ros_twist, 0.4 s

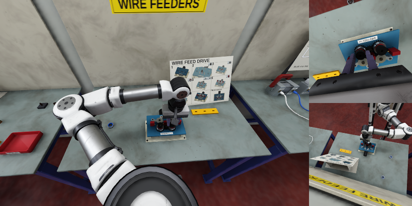R 569 -118 108, 0 0 -100, 1 100 0, 32. Base. Head -4 47. Camera 250 -5 600, 68 -5 -73, -7 -100 0

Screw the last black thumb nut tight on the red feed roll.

twist: {linear: {x: -0.002, y: -0.001, z: 0.000}, angular: {x: 0.00, y: 0.02, z: 1.95}}
gripper: {position: 0.032}
cmd_vel: {linear: {x: 0.000, y: 0.000}, angular: {z: 0.000}}
head: {pan: 0.00, tilt: 0.00}
